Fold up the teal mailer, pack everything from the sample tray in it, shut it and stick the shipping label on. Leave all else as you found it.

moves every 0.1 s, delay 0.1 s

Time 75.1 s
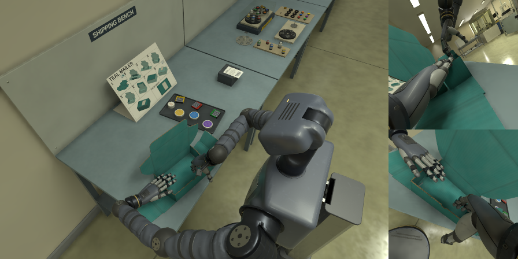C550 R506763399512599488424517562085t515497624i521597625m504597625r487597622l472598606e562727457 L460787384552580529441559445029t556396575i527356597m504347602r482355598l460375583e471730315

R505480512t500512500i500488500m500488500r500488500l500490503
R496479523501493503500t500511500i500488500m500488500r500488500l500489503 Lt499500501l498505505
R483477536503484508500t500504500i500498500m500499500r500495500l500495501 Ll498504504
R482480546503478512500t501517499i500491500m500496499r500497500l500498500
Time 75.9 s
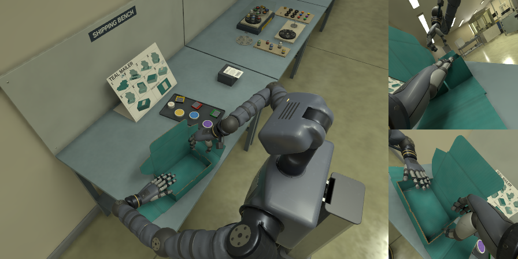C550 R505747429488599499402489519045t516520624i521578625m504581625r487583622l472585609e604695474 L460787384552580530440559446030t557397575i527356597m504347602r482355598l460377586e471730315

R537497528503478514500 Lt498499500l498503502
R540502517504476515500 Ll498503501
R536509518505474515500 Ll498502500
R525518529505472514500 Lt498499500l497501499
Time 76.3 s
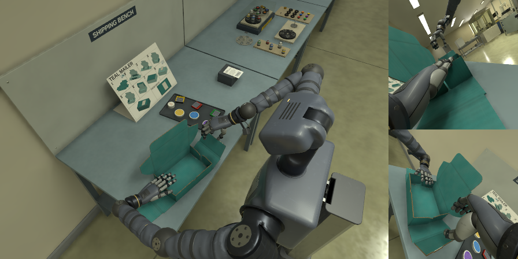C550 R521746440467595498407468483055t515512624i521582625m504583625r487583622l472585609e628670466 L460787384552580530441559446029t556396574i527356597m504347602r482355598l460377585e471730315

R516524539504472514500 Ll498501498
R512527543504472515500 Lt501500500l498500498
R509524538503478512500 L501507499t500501501l498500497
R507517528502487507500 Ll499501500
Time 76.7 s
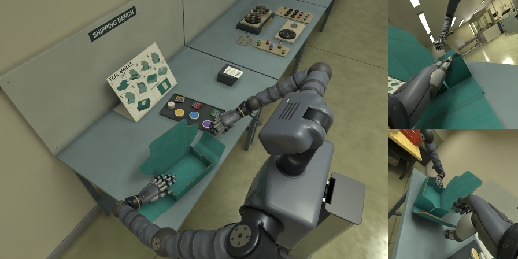C550 R528755456450586488432452445056t515512624i521582625m504583625r487583622l472585609e625675468 L460788384553580529441559444028t556395572i527356597m504347602r482355598l459376582e471730315

R504510515 Lt498501503
R501504505500499500500 Ll500503504
Lt497501503
Lt500502503l501502504
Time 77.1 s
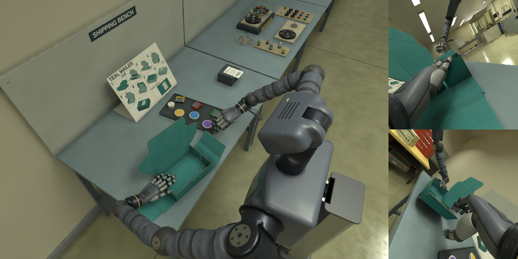C550 R530758461447584485438450440056t515512624i521582625m504583625r487583622l472585609e623677469 L460788383553580528442558444028t555395573i527356597m504347602r482355598l458376581e471729315

Lt500502503l501502504
hold
Ll500503505
R498501501 Ll500504505
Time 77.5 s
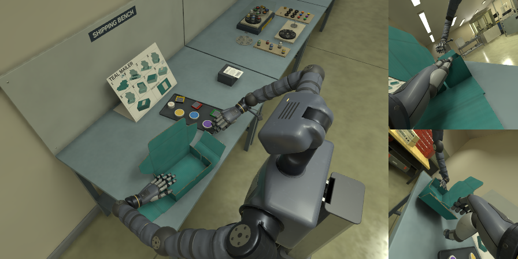C550 R530758461447584485438450440056t515512624i521582625m504583625r487583622l472585609e623677469 L460788384553580528441559444029t554396574i527356597m504347602r482355598l459375582e471729315

Ll500504505
hold
Ll499503504
hold
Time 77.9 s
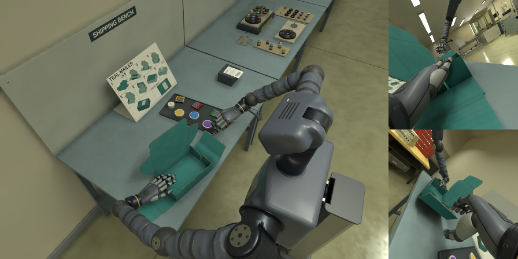C550 R530759462447584485438450440056t515512624i521582625m504583625r487583622l472585609e623678469 L460787384553580528441559444029t554396574i527356597m504347602r482355598l461376584e471729315

R499504500 Ll499504504
R499526500497500503500 Lt501501502
R497545499494500506500 Ll499504504
R489534493495500505500 Ll499504504
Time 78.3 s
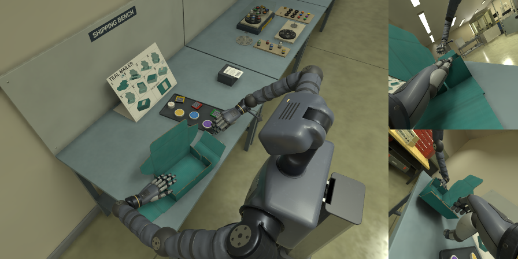C550 R530766461445581482440446441056t515512624i521582625m504583625r487583622l472585609e618684471 L460788383553580529441559444029t554396575i527356597m504347602r482355598l461378585e471730315

R482510485 Lt501502502l499503503
R480490480 Lt502502502l498503503
R479479478 Lt501502502
R477479478 Lt502502502
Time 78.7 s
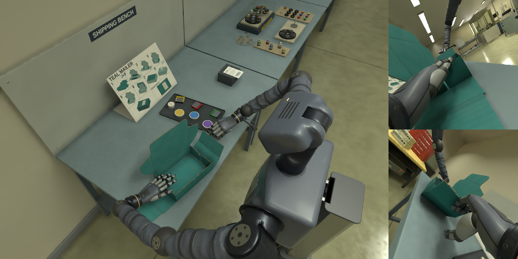C550 R522768454442579480441442443056t515512624i521582625m504583625r487583622l472585609e615687472 L460788383553580529441559444029t555396574i527356597m504347602r482355598l461378586e471729315

R475483477 Ll498502503
R474488476
R473493475 Lt502502502
R472499474 L502509498497500499500l498504504
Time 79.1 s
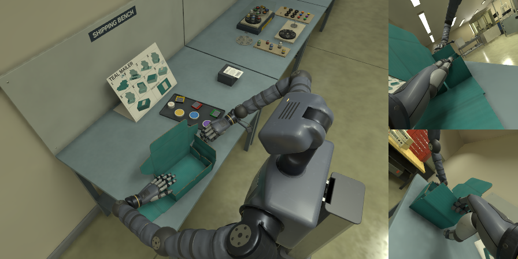C550 R512762444442579480441443443055t515512624i520582625m504583625r487583622l472585609e612689473 L460787384553580529441559444029t555396575i527356597m504347602r482355598l460376584e471729315

R473503474502500499500i501501500 L502510497
R475509475511502495500 L502512496
R477513476521504490500 L502513495496501498500l498504504
R483514482525505488500i501503500
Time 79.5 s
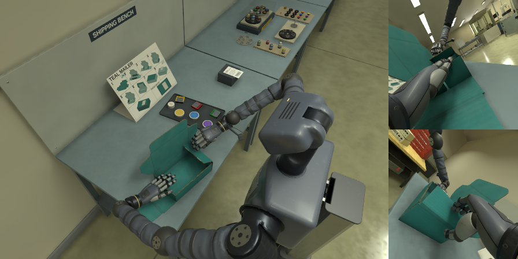C550 R501764433447584490437453438055t515512624i521581625m504583625r487583622l472585609e602693475 L460788383553580529441559445029t555395574i527356597m504347602r482355598l460376584e471729317

R490513491523504489500e467491507 L502512496l498505506
R496509498514502493500i500501500
Lt503503503
R499503502t501502500 Ll499507508
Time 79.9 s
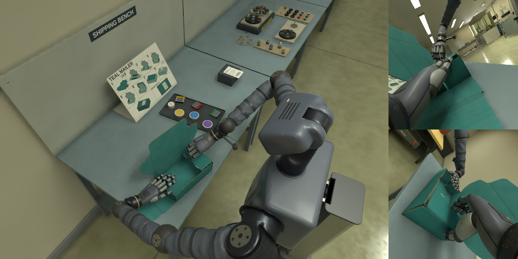C550 R498768430458589516430479432058t514510624i521584625m504583625r487583622l472585609e593691477 L460788383554579529441560445029t555395574i527356597m504347602r482355598l459375582e471729317

Ri500499500
Ri500498500 L503512497l500507508
R498503501501500499500i500496500m500497500r500498500l500497500 Ll500508509
R497508501504500496500t501508500m500498500r500495500l500495500
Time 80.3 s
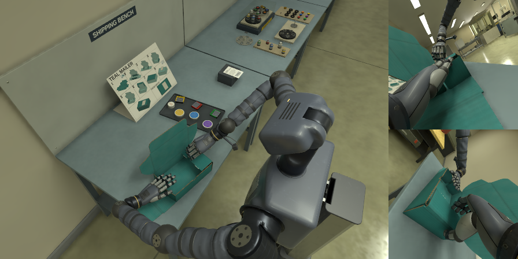C550 R498768430458589516430479432058t515511624i521584625m504583625r487583622l472585609e593691477 L460788383554579529441560445029t555396574i527356597m504347602r482355598l459376583e471729317

R497514502506499493500t502524496i500488499m500495499r500496500 Lt503503504
R497515502507499492500t503537491i499481498m500492499 Ll500508508
R497513501506499492500t503537488i499480497m500491498 Lt503503503l500508508
R496511499505499491500t504535488i500480496m500489498r500498500l500498500 Lt503504504
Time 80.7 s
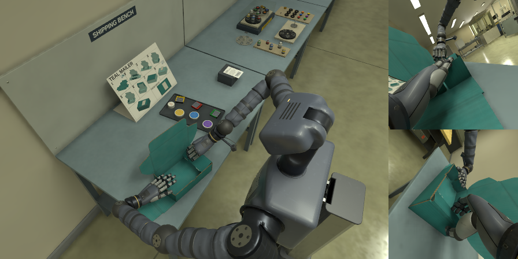C550 R499773432467591524429492430034t514525623i520573625m504575624r487578622l472580609e585689478 L461788383554579529441560445029t555396575i527356597m504347602r482355598l460378586e471729317

R493512498505500490500i500484496m500490498r500492500l500492500 Lt503503503l500507507
R491512498504499491500t505525492i500489498m500495500 Ll500505506
R491512498503499493500t505521494i500495499m500499501 Lt504503502
R492514500502499495500t504518495i500499500m500502501
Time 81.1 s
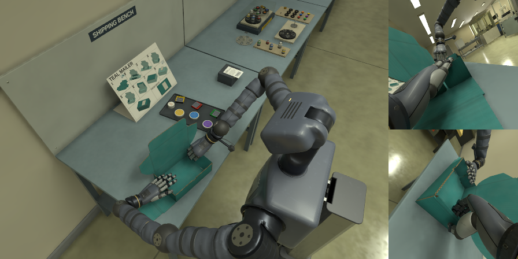C550 R499776433478593530429506430019t513530622i520562623m504565623r487571622l472573609e576685477 L461787383554579529441560445029t555396575i527356597m504347602r482355598l460377585e471729317

R493515502500499496500t504518495 L501514496
R495514503498500497500t503518495i500499500m500502500 Lt505503502
R496513503497500499500t503521493i500495499m500500499
R496513504497500501500t503528489i500489497m500497499 Lt504503502
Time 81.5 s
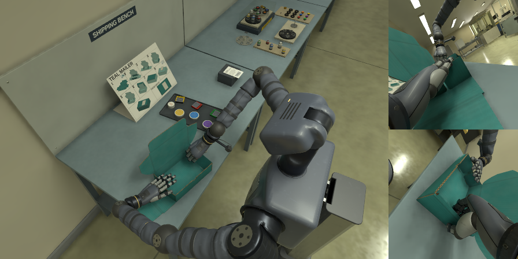C550 R498780433483594530429509430023t515529623i520566623m504567623r487571622l472572609e573685477 L460787383554579529441560445029t556396575i527356597m504347602r482355598l460376584e471729317

R497513504497500502500t503529488i500488496 Ll501508508
R497511504498500503500t504533486i500485496m500493499r500495500l500495500 L502513497495500499500
R497509503499500503500r500494500
R496508503499499503500l500496500 Lt503503502
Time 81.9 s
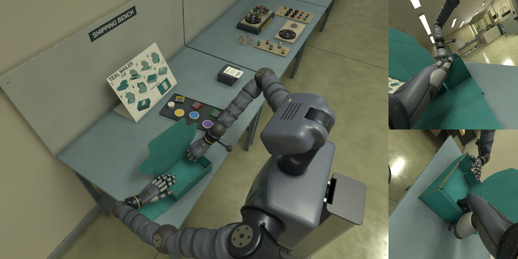C550 R499782435479594527429504430013t514535621i521563623m504563623r487568622l472570609e577688477 L461787383554579529442560445030t556397574i527356597m504347602r482355598l460379586e471729317

R495508503499499503500
R495508503500500503500 Lt503502502
R495507502500500502500 Lt506503501l500505505
R496507502501500502500 Lt505503502
